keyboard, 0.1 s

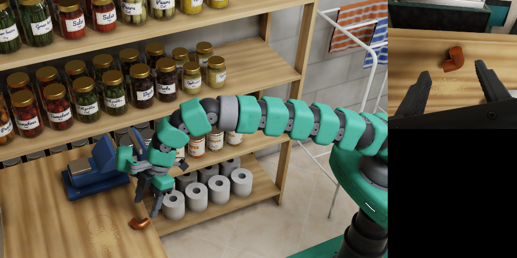R -136 1036 859, -27 93 -26, 67 -1 -74, 61. Camera 1101, 0 66 75, 100 0 0

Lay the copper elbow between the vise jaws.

> a2 s2
